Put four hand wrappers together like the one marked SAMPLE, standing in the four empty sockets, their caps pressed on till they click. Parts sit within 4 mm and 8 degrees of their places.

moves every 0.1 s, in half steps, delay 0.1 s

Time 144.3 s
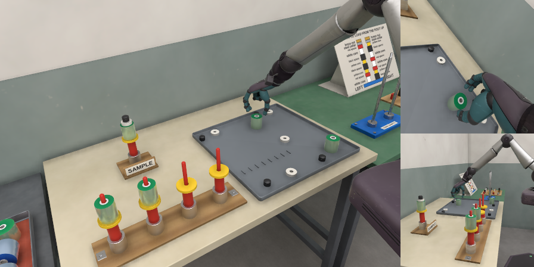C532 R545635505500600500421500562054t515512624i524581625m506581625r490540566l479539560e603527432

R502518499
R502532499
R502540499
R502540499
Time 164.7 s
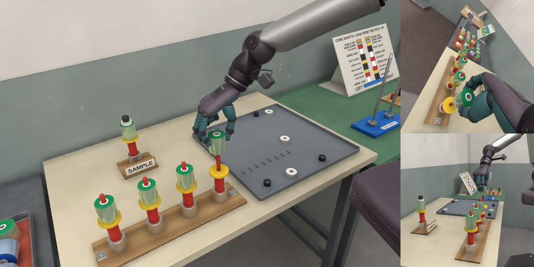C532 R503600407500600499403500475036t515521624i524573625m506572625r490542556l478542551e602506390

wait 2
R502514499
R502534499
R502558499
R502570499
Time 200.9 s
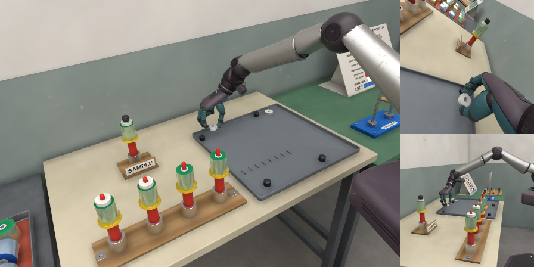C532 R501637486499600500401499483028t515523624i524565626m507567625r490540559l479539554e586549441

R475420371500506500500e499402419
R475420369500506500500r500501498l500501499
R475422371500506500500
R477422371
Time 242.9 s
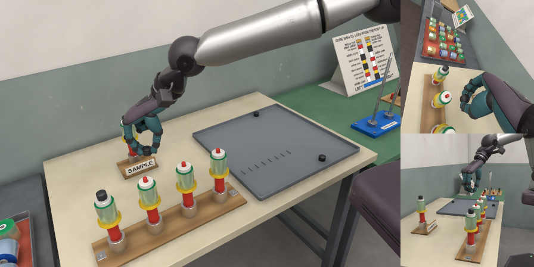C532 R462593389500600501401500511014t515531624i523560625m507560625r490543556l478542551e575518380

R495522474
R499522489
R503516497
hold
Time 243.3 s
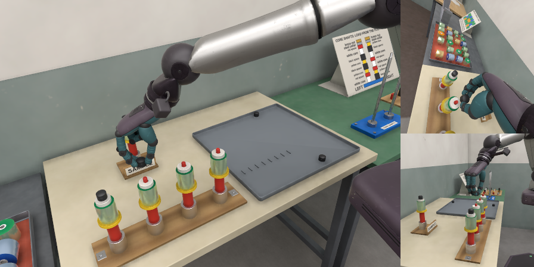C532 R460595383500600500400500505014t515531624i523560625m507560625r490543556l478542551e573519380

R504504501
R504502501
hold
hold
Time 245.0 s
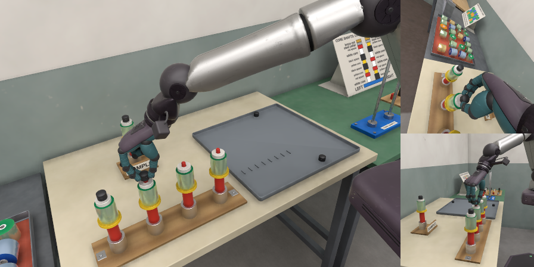C532 R460605383504600502400504505014t515531624i523560625m507560625r490543556l478542551e569522379

hold
R502502499
R502506499
R502508499
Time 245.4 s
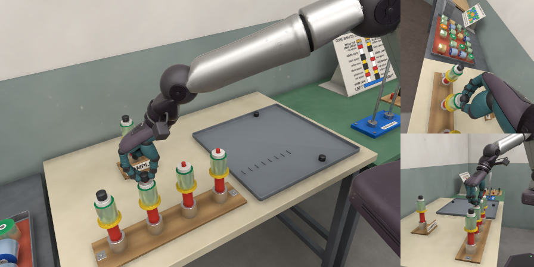C532 R460605383504600502400504505014t515531624i523560625m507560625r490543556l478542551e569522379

R502508501
R502508501
R502508501
hold
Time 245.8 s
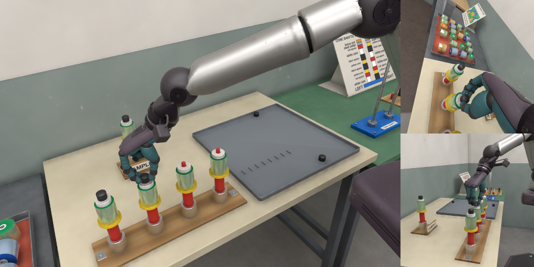C532 R460607383504600502400504505014t515531624i523560625m507560625r490543556l478542551e569523379

hold
hold
hold
R502498501
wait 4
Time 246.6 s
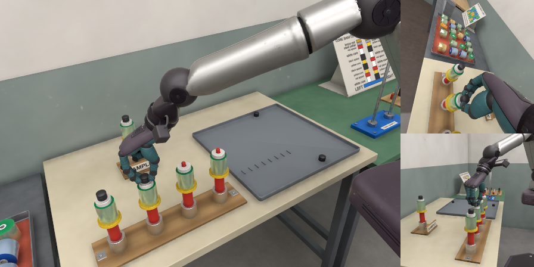C532 R459607383504600502400504505014t515531624i523560625m506560625r490543556l478542551e568523379

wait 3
R502502499t501513497i499495499m499494498
R504504499t500504499i500499499m500498499
R504502499t500499500i500501500m500501500
R504498499t500497500i500503500m500503500
R502486499t500495500i500506500m500507500
R506472502t500494500i500509500m500509500r500498503l500499501
R527454509501498502500t500497500m500506500r500498506l501498505
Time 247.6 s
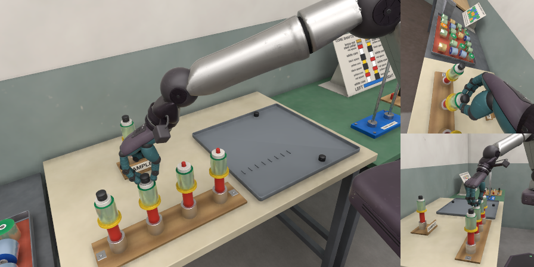C532 R460606383504600502400504505023t515526624i524564625m507565625r490543556l478542551e569523379

R552444522501494502500i500503500m500502500r500499504l500498504
R587444538499488502500r500500503l500499506
R611450551500486500500r500500502
R628460562500484500500l501500504
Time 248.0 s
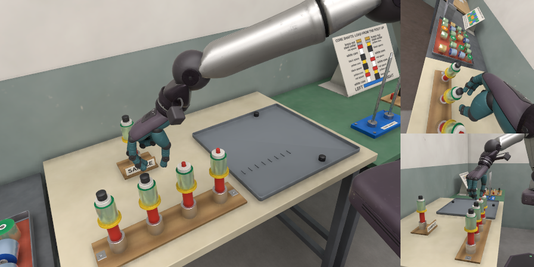C532 R468599387503600503400503502030t515524624i524569625m507569625r490541561l478539556e576517381

R636470566500482500500r500500502
R641484567498482499500r500500502
R643496568498482499500r500500502
R643510568498482499500r500500502
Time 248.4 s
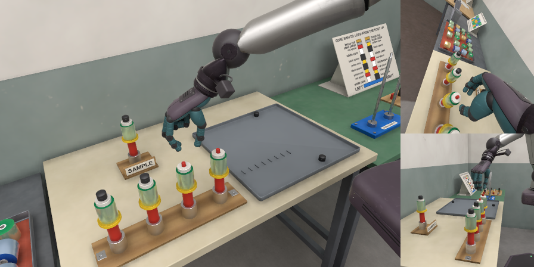C532 R488594397502600503400502493030t515524624i524569625m507569625r490541564l479539559e593508387

R642520565498482499500
R640530565498482499500
R638538564500482500500
R636544564500482500500
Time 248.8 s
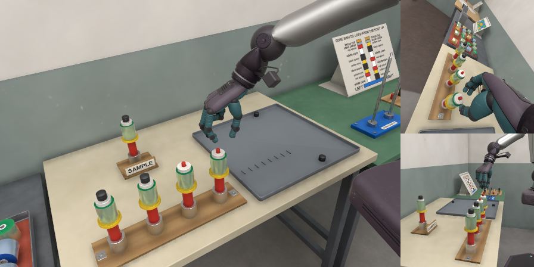C532 R510597407502600502401502483030t515524624i524569625m507569625r490541566l479539559e608504390

R636550564500482500500
R636552564498482501500
R636552564498482501500e527498501
R637550560498480501500
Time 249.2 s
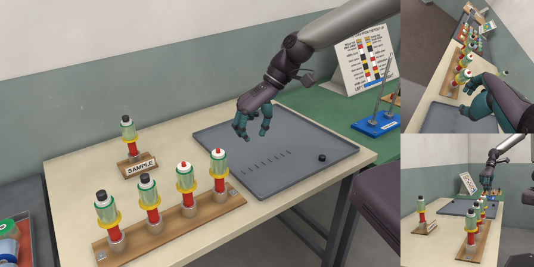C532 R530605418501600502403502474030t515524624i524569625m507569625r490541566l479539559e617503390

R636550557500480500500
R635550559500480500500
R635552561500482500500
R633554561498482499500
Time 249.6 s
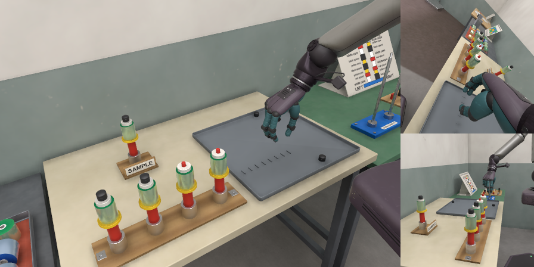C532 R551613427501600501407501464030t515524624i524569625m507569625r490541566l479539559e620503391

R633554559498482499500
R634558557498482499500
R636560557500482500500
R626562557500484500500
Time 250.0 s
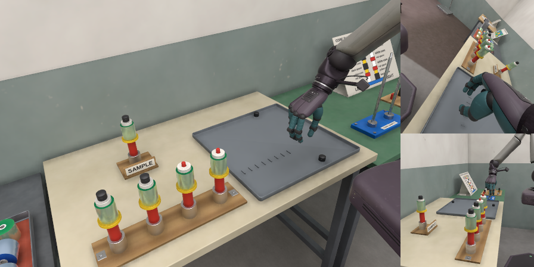C532 R571622437500600501410500456030t515524624i524569625m507569625r490541566l479539559e623505399

R613564551500484500500
R587564540500488500500
R563562529500490500500
R537554516
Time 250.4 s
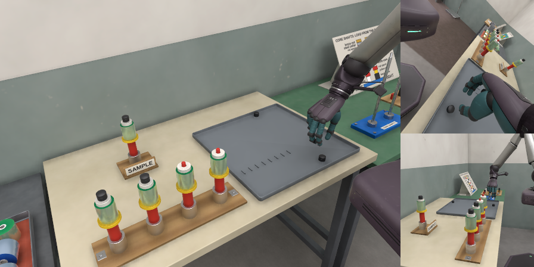C532 R588632445500600500414500449030t515524624i524569625m507569625r490541566l479539559e626509411

R519544507
R508532500
R502520499
R501510498
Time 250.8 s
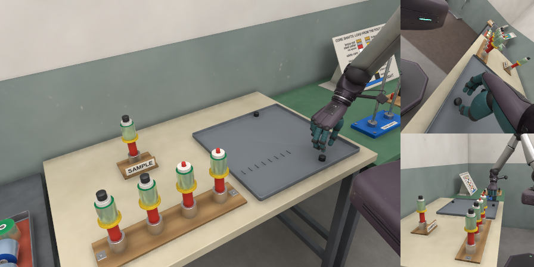C532 R591639446500600500415500447030t515524624i524569625m507569625r490541566l479539559e628513419

hold
hold
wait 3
R500508500
R499520502
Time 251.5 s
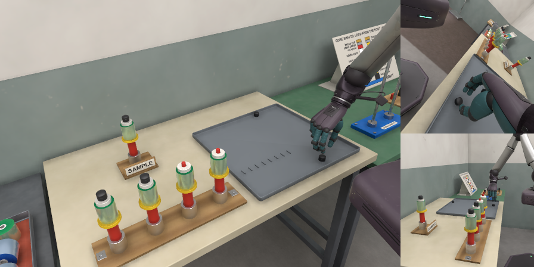C532 R591640446500600500415500447030t515524624i524569625m507569625r490541566l479539559e628514420

R498534501
R498542501
R498542499
R500536500500500500500
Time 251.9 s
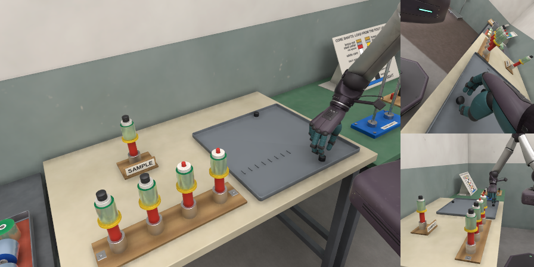C532 R590644447500600500415500447030t515524624i524569625m507569625r490541566l479539559e628516423

R500528500
R500518500
R500510500
hold
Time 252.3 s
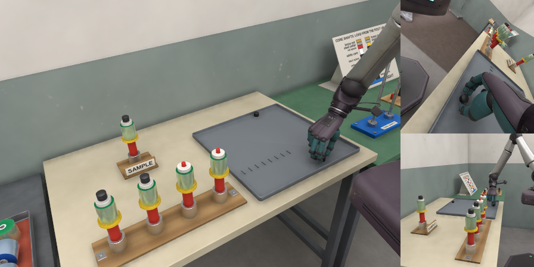C532 R590649447500600500415500447030t515524624i524569625m507569625r490541566l479539559e629520428

hold
hold
Rt500505500i500497500m500495500
R501498496
R501498496500502500500t500505500i500497500m500495500
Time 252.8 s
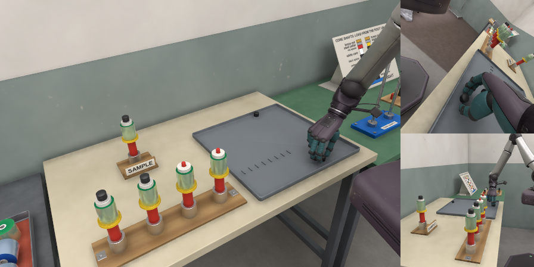C532 R590650447500600500415500447028t515525624i524568625m507568625r490541566l479539559e629520428

Rt500505500i500497500m500495500e492498498
Rt500504500i500497500m500495500
R502498499500502500500t500502500i500497501m500498500
Rt500500499i500497501m500501500
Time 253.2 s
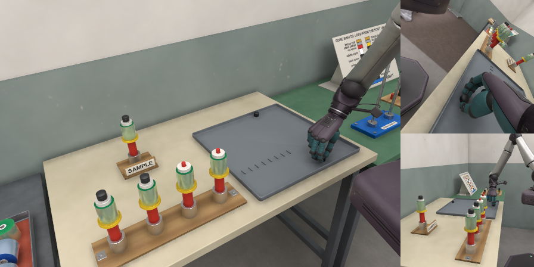C532 R590650447500600500415500448018t515530625i524564625m507562626r490541566l479539559e628520428

R502498499500502500500i500495500
R502492499t500503499i500498499m500498499
R501482498t501510498i499496498m499494498r500500499l500500499
R497464495500502500500t502517496i499494498m499492497r500500497l500500497
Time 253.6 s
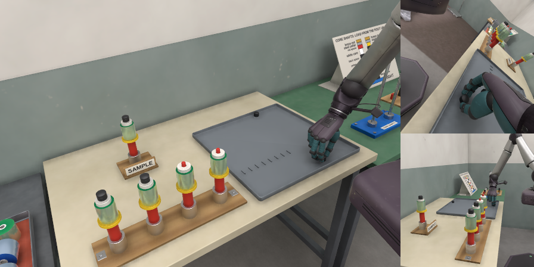C532 R590649447500600500414500449018t515529624i524562626m507563626r490541566l479539559e628519428

R489448493500504500500t502517495i499493498
R471430484500508500500t501513497i499494499m500494498r500500497
R447416475500510500500t501512497i499493498r500500497l501501498
R421412464500512500500l501501498
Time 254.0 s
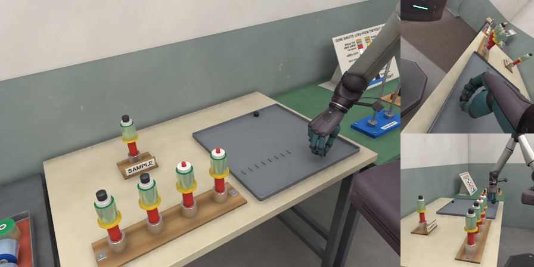C532 R589643446500600500413500450014t515532624i524562626m506561625r490541563l479540557e627515422

R400414455500514500500r500500497l501501498
R388422445500516500500l500500498
R382428439500516500500r500501497l500500498
R378434438499518502500
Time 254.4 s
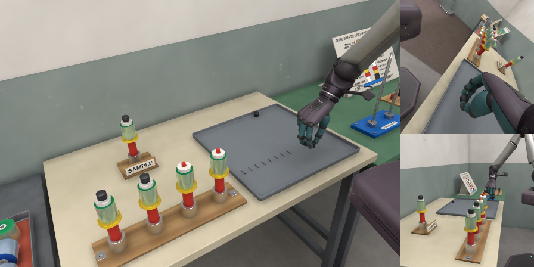C532 R575630440500600500410500456014t515532625i524562626m506561625r490541559l479541554e623508408

R374438437499516502500r499501498l500501498
R372440438499518502500t501513496r499501498
R372440437499516502500
R373440435499518502500t501512496r500501499
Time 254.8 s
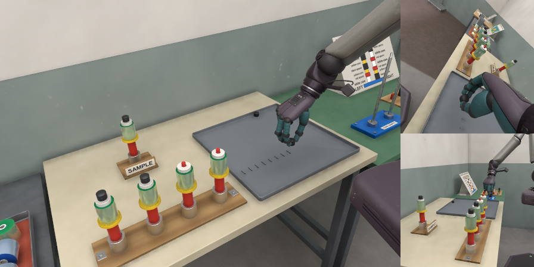C532 R556620431501600500406500465014t515532625i524562626m506561625r490542557l479541552e620505398

R373438433501516502500t501514496m500493497
R373438435501516502500t501512496m500494497
R373440435499516502500
R372442437499518502500
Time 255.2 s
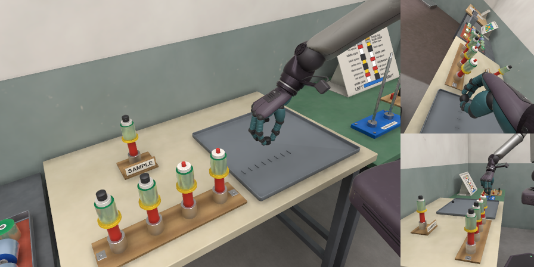C532 R536611421500600500404501473014t515532624i524562626m506561625r490542556l478541551e617503393

R370442436499518502500
R370442436499518502500
R370440438499518502500
R370442438499518502500t501513496
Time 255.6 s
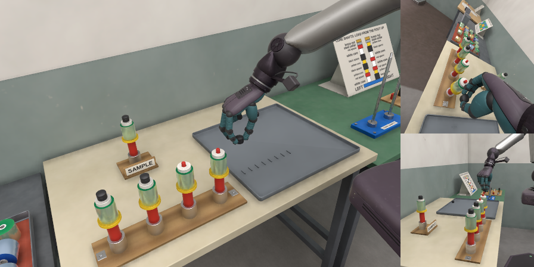C532 R515602411500600500402500482014t515532624i524561625m506561625r490542556l478541551e611504391

R370446438502516501500t501512497
R376454438502516501500e421518477
R386464440501514502500t501514496i498493498m500493498e422520475
R408486450499512502500t501513496i498494498m500494498
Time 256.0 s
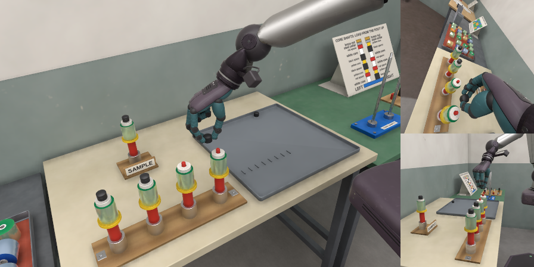C532 R495594402501600500400501491015t515532624i524561625m506561625r490542556l478541551e601506390

R431506463499510502500
R460522479
R482526489
R497520497
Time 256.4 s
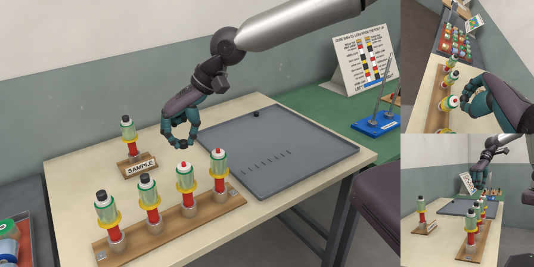C532 R482593395501600500400501496015t515532624i523562625m507561625r490542556l478541551e591509387

R502514499
R502508499
R502506499
hold
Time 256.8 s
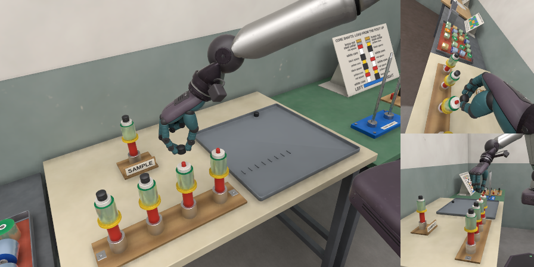C532 R482596395500600500400500497015t515532624i523562625m507561625r490542556l478541551e590510387

R502502499
hold
hold
R504508499
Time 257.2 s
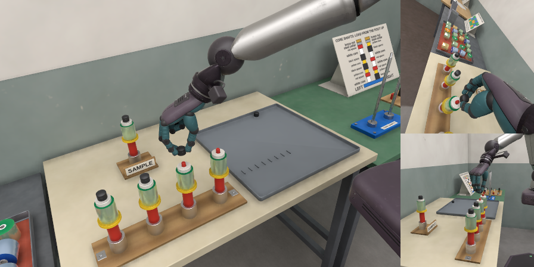C532 R481597395500600500400500497015t515532624i523562625m507561625r490542556l478541551e589510387

R504516499501500502500
R506526500501500504500
R506530502
R506530502
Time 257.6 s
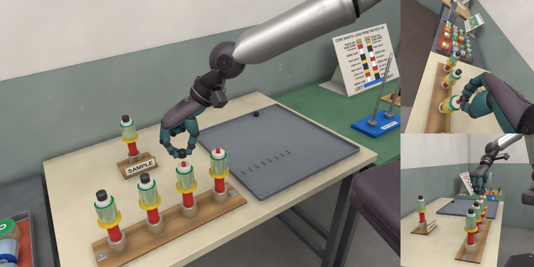C532 R482600395499600500400499497015t515532624i523562625m507561625r490542556l478541551e589510388

R504524501
R502518499
R502512499t500512497
R502510499
